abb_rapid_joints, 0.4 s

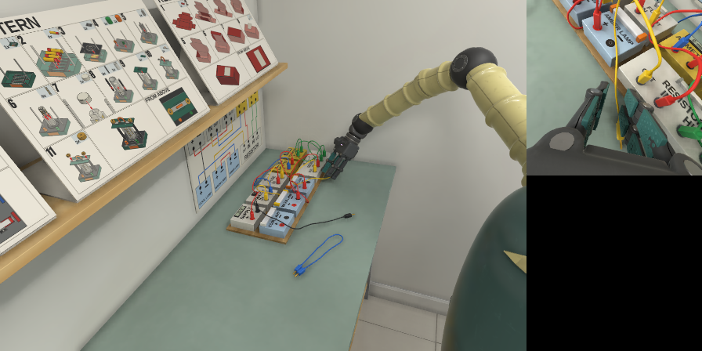R joints 120 32 8 72 18 -50 77, 903 -404 867, 20 56 -80, 92 -38 -3, 28. Torso joints 598. Base. Camera 14 616 1647, 69 -52 -51, -63 -77 -6
MoveAbsJ [120.5,31.8,8.1,72.5,18.5,-49.5,76.6], vmax, fine, tool0;
g_MoveTo 28.4;
Set_torso [598.4];
Set_base [0.0,0.0,0.0];

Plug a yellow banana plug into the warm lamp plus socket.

MoveAbsJ [120.0,22.5,-0.3,70.8,16.3,-50.3,78.1], vmax, fine, tool0;
Set_base [0.0,0.1,0.0];
